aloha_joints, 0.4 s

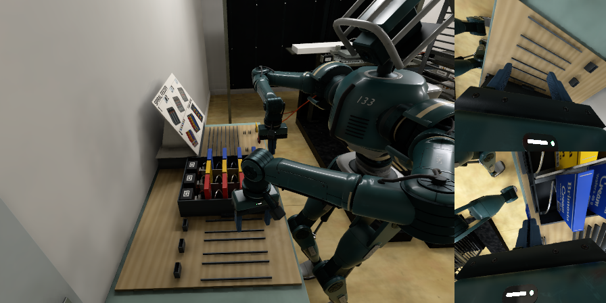R joints 86 56 -95 138 -96 87 5, 293 -181 117, -3 -1 -100, 98 -21 -3, 3. L joints 99 42 -102 95 -83 79 144, 497 186 148, 3 -6 -100, 100 4 3, 72. Torso joints 424. Base. Camera 640 605 678, -16 -82 -55, -97 22 -5
[1.721, 0.729, -1.788, 1.657, -1.455, 1.384, 2.516, 0.66, 1.506, 0.971, -1.649, 2.409, -1.667, 1.522, 0.087, 0.03, 0.424, 0.000, 0.000, 0.000]

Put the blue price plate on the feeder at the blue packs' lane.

[1.721, 0.729, -1.787, 1.657, -1.455, 1.384, 2.517, 0.65, 1.479, 0.784, -1.699, 2.334, -1.776, 1.575, 0.210, 0.00, 0.424, 0.000, 0.000, 0.000]
